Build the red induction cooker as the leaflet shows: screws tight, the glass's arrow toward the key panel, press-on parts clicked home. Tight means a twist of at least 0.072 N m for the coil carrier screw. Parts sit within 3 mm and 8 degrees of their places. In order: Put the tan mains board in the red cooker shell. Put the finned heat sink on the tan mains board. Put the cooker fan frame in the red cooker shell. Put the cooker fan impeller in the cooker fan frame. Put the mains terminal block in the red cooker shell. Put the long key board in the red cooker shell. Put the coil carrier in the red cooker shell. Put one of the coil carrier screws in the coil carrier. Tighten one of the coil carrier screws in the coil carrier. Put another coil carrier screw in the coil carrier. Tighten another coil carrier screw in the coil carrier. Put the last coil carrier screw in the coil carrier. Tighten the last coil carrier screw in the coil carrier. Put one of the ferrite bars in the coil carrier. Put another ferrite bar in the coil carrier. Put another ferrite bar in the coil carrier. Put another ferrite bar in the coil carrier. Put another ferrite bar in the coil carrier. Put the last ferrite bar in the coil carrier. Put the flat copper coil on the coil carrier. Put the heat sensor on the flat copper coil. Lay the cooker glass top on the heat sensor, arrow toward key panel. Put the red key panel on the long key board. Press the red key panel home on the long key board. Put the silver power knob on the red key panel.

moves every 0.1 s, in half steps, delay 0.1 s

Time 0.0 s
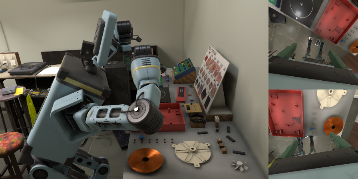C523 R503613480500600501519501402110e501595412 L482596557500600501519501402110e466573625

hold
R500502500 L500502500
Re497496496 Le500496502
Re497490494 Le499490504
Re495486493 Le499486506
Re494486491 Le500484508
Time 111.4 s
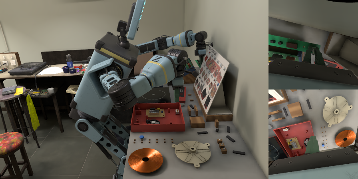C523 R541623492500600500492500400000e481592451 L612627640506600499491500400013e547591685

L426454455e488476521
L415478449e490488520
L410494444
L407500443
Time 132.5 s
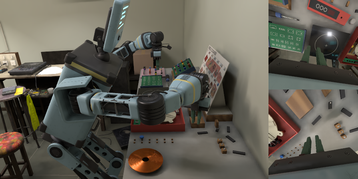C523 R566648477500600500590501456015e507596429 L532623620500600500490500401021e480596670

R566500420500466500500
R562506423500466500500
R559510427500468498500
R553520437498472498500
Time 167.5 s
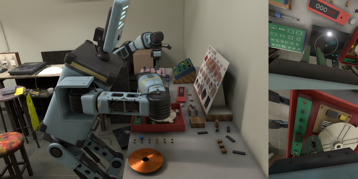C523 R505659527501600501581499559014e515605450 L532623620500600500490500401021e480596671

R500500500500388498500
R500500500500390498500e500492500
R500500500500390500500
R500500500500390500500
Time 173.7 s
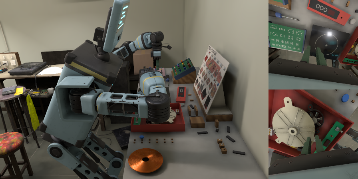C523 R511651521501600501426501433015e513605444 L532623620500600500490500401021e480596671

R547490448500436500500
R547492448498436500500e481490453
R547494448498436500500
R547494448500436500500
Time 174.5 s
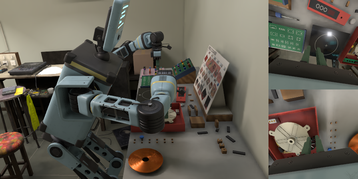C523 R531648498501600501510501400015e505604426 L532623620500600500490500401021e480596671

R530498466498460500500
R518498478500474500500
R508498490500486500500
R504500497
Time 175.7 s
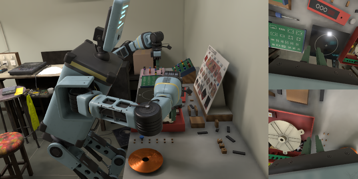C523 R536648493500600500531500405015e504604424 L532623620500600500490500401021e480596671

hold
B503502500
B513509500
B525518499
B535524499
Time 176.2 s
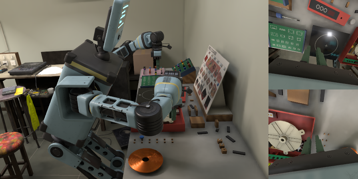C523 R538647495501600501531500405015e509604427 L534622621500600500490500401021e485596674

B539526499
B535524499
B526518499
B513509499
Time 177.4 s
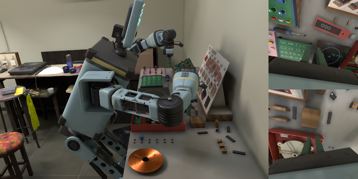C523 R557648505500600500531500405015e525604435 L554623631500600500489500401021e502596682

R515502483500480500500
R525504469500466500500
R533506459500452500500
R540506452500444500500
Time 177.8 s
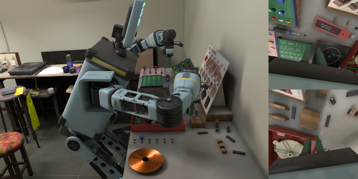C523 R561648500500600500549500413015e523605433 L554623632500600500489500401021e502596683

R543506447500440500500
R545504447500438500500
R545504447500438500500
R543506447500438500500e492494489
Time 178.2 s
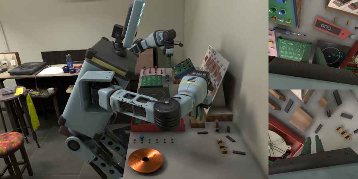C523 R570649489500600501581501442015e521605430 L554623632500600500489500401021e502596683

R543508447500438498500e497492494
R543508447500438498500
R543512447500438500500
R541516449500442500500
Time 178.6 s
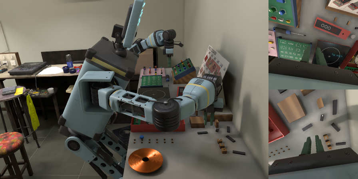C523 R580651478500600501599500484015e520605429 L554623632500600500489500401021e502596683

R536518456500450498500
R523522471500466498500
R511524486498482500500
R503516495498492500500
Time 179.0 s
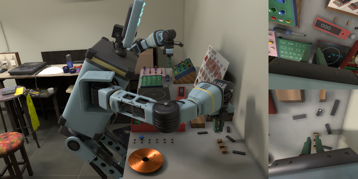C523 R586655470500600501599500515015e521607430 L554623631500600500489500401021e502596683

hold
R500500500
hold
R502502500
R502508498
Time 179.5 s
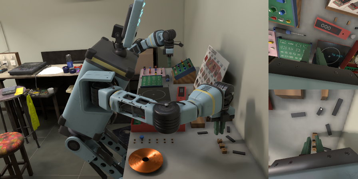C523 R586657469500600500598500517015e521607430 L554623632500600500489500401021e502596683

R503518495
R507528493
R507534493
R503530495
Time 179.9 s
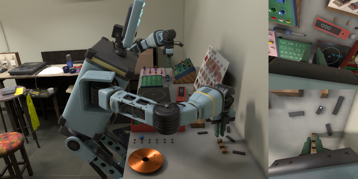C523 R587661468500600500599500517015e521609430 L554623632500600500489500401021e502596683

R502522498
hold
R500506498500500498485
hold
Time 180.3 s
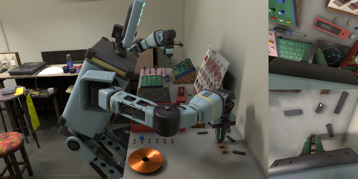C523 R588664468500600500599500517015e520611430 L554623632500600500489500401021e502596683

hold
R500506500
hold
hold
R500490500e502488500
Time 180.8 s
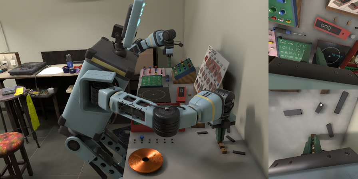C523 R588664468501600500598499517008e520611430 L554623632500600500489500401021e502596683

R498470502500498500500e502478498
R492442514500488500500
R483432528500474502500
R472440546500456500500
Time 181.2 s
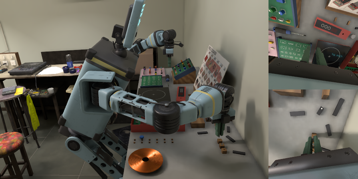C523 R586654471500600500596500527008e521605430 L554623632500600500489500401021e502596683

R463462560500442500500
R460478565500434502500
R458488567500434502500e511492514
R458496567500434502500e511492514
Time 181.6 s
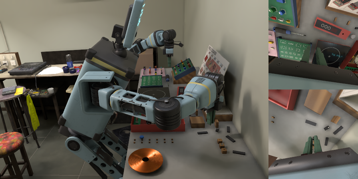C523 R577648484500600500574500567008e522603431 L554623631500600500489500401021e502596683

R458500567502434502500
R458500567502434502500
R458500567500434500500
R458500567500434500500
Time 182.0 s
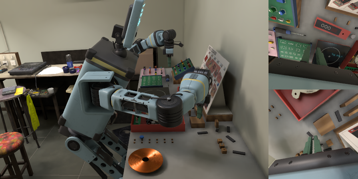C523 R568648498500600500534500594008e525603435 L554623631500600500489500401021e502596682

R458500567502434500500
R460500567502436502500e518496531
R458500567500434502500
R458500567500434500500
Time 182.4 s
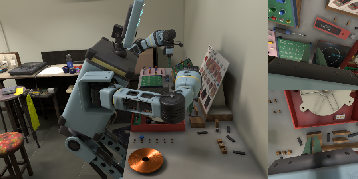C523 R559648513500600500484500599008e529603443 L554623631500600500489500401021e502596682

R458500567500434500500
R458500567502434500500
R458500567502436500500
R458500567500434500500
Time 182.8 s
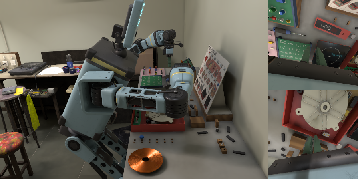C523 R550648527500600501440500580008e534604452 L554623632500600500489500401021e502596683

R460502567500434502500e519494557
R461506562500438502500
R466508555502446500500
R475512539502460500500
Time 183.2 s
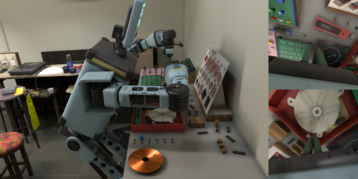C523 R542649541500600500410500544008e537604464 L554623632500600500489500401021e502596682

R486516523500478500500
R494512509500490500500
hold
hold
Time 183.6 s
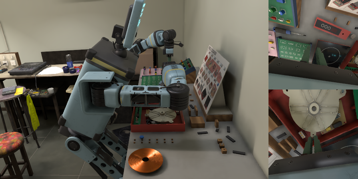C523 R540652544500600500406500534008e538605467 L554623632500600500489500401021e502596682

hold
R500506498
R497514496
R497522496
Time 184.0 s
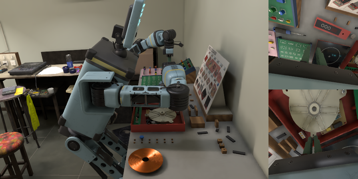C523 R540653544500600501406500535008e538606466 L554623632500600500489500401021e502596682

R500526498
R500526500
R500520500
R500512500
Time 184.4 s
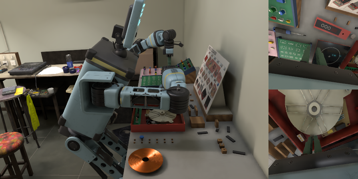C523 R540658543500600501406500535008e537609466 L554623632500600500489500401021e502596682

hold
hold
R500506500498544500500
R500506500498590500500
R500506500500608500500e498504500
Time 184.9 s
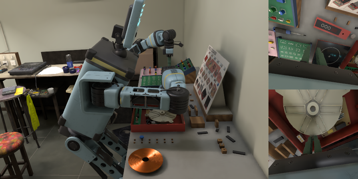C523 R540658543500600500416500554008e537610467 L554623632500600500489500401021e502596682

R500506500500610500500
R500506500498610500500
R500506502498610500500
R502506502500610500500e500508502
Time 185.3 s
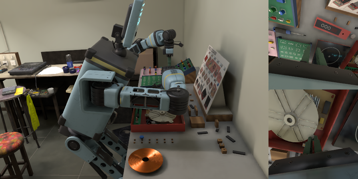C523 R540658544500600500481500598008e537611467 L554623632500600500489500401021e502596683

R502506502500610500500
R502506502500610500500
R502506502500610500500
R502506502498610500500e498508502
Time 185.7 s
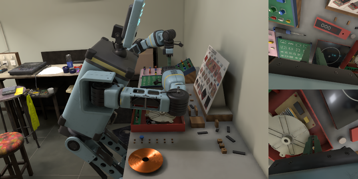C523 R540658544500600501557500582008e537613467 L554623631500600500489500401021e502596683

R502506502498610500500
R502508502500610500500
R502508502500610500500
R502508500500610500500e500506498
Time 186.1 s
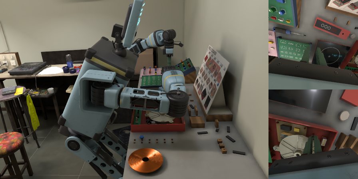C523 R540658544500600500599500516008e537614467 L554623631500600500489500401021e502596683

R502508500500610500500e500506498
R502508500498610500500
R502508500498610500500
R502508500500610500500e500494500
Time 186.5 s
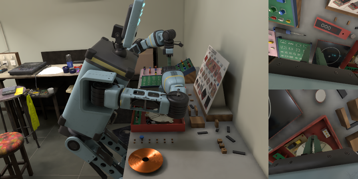C523 R540658544500600500580500439008e536616468 L554623632500600500489500401021e502596683

R502508500500610500500e501482496
R502508500500610500500e500496500
R502508500500610500500e498510500
R502508500500610500500e498512500
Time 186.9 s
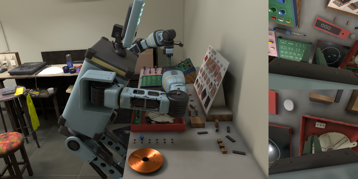C523 R540658544500600500512500401008e537614467 L554623631500600500489500401021e502596683

R502508500500612500500
R502508500498610500500
R500508500498610500500
R500508500500610500500
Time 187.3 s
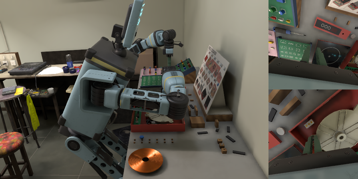C523 R540658543499600500437500423008e536617468 L554623631500600500489500401021e502596683

R500508500500604500500e498512500
R500508500500566500500
hold
hold
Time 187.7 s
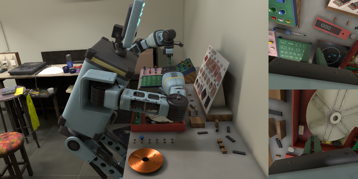C523 R540658543500600501404500471008e536618467 L554623632500600500489500401021e502596683

hold
R500508500498500500515
R500508500498500500506
hold
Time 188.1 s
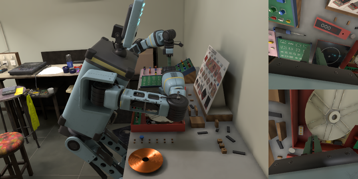C523 R540659543499600500404499471019e536618468 L554623632500600500489500401021e502596683

hold
hold
hold
R502504500500476500500
R502502500500432500500
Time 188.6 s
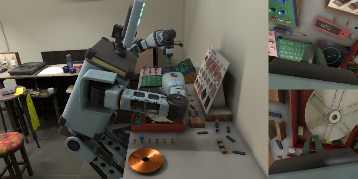C523 R540659543500600500405500470014e536618468 L554623631500600500489500401021e502596683

R500502500500400502500
R498502502500390502500
R498502500502388502500e502486498
R498502500502388500500
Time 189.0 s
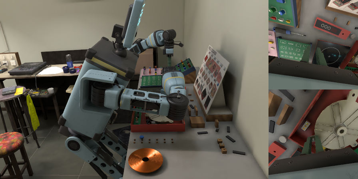C523 R540659543500600500448500415013e536616467 L554623631500600500489500401021e502596682

R500502500500386500500
R498502502500388500500
R500502502500388500500
R500502500500388502500e502486498
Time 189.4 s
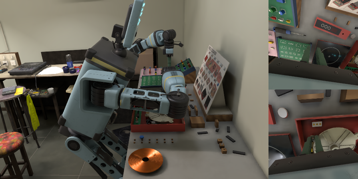C523 R540659543500600500528500404013e537614467 L554623632500600500489500401021e502596683

R500502500500388502500
R500502500500386500500
R500502502500386500500
R500502502500388500500
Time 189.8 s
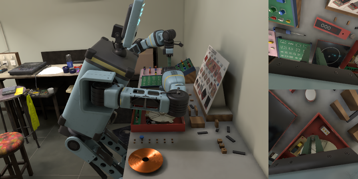C523 R540659543500600500590500456014e537612467 L554623631500600500489500401021e502596683

R500502502500388502500e502490498
R500502500500388502500
R500502502502388500500
R498502502502388500500
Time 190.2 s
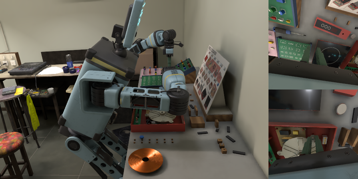C523 R540658543499600500593501537014e537610466 L554623631500600500489500401021e502596683

R500502500500388500500e500492502
R500502500500388500500
R500502502500388500500
R500502502500388500500
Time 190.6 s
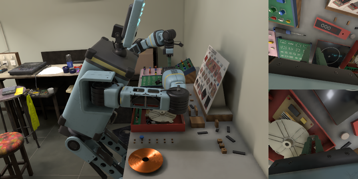C523 R540658543500600500535500593014e537609466 L554623632500600500489500401021e502596683

R498502500500388502500e502488498
R500500500500388502500
R500500500502388502500
R500500500502388500500
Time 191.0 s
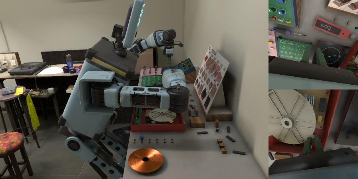C523 R540658544499600500455500589014e537607467 L554623632500600500489500401021e502596683

R500500500502388500500
R500500500500388500500
R500500500500414500500e500492500
R500500500500456500486
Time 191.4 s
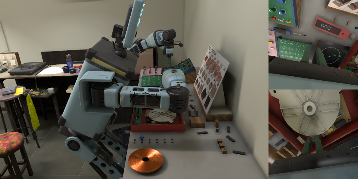C523 R540658543500600500404500529014e537607466 L554623632500600500489500401021e502596683

hold
hold
hold
R502502500500526500500
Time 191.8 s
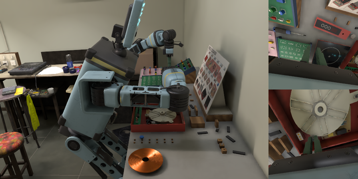C523 R540658543499600500402499518008e537607466 L554623632500600500489500401021e502596683

R502502500500570500500
R502502500500600500500
R502502500500610500500e500502500
R502502500498614498500
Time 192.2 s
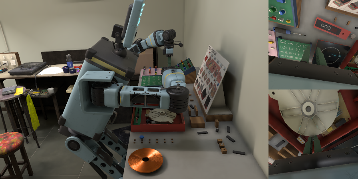C523 R540658543499600501424499565008e537608466 L554623632500600500489500401021e502596683

R502502500498614498500
R502502500498614500500
R502502500500612500500e500502498
R502502500500612498500
